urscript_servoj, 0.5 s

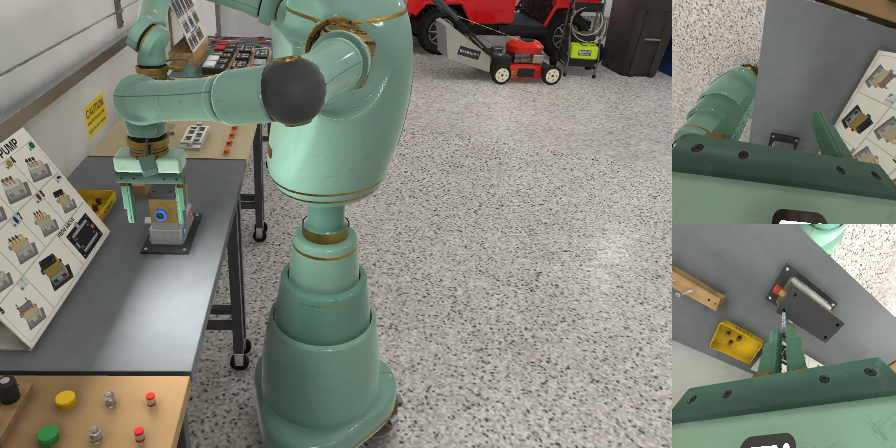R joints 111 17 -114 106 -101 80 -155, 397 -42 1094, 0 1 -100, -57 82 1, 8. L joints 105 66 -113 115 -118 92 -81, 398 328 1070, 0 0 -100, 98 -21 0, 77. Torso joints 442. Base. Camera 331 1276 1567, -24 -84 -49, -97 25 4
servoj([1.9296, 0.3031, -1.9863, 1.8506, -1.7592, 1.3931, -2.6993]) # right
rq_move(237) # right
servoj([1.8400, 1.1581, -1.9808, 2.0105, -2.0598, 1.6006, -1.4186]) # left
rq_move(77) # left
set_torso([0.442])
set_base([0.000, 0.000, 0.0000])

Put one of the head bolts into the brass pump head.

servoj([1.9168, 0.3005, -1.9937, 1.8538, -1.7709, 1.3808, -2.6853]) # right
rq_move(255) # right
set_base([0.000, 0.000, -0.0002])
